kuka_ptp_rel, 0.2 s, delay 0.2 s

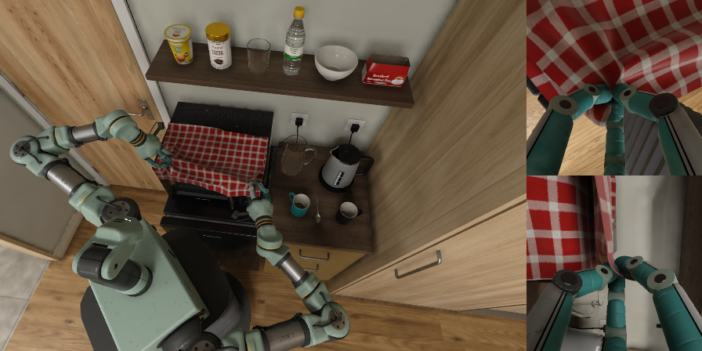R joints 69 28 -85 125 16 -39 111, 461 130 307, 42 90 -13, 57 -15 81, 0, tips 0 -2 145, 8 4 149, -4 5 148. L joints 77 114 -60 138 -99 92 -39, 256 424 303, 31 -18 -93, 73 -58 35, 1, tips 0 6 147, 5 -8 148, -10 -4 147. Torso joints 489. Camera 174 -247 1173, 34 39 -86, 79 -62 3

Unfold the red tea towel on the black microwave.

R: GRIP(55.0)
L: PTP_REL {A1 0.00, A2 -0.05, A3 0.02, A4 0.00, A5 -0.03, A6 0.03, A7 0.03}
L: GRIP(48.7)
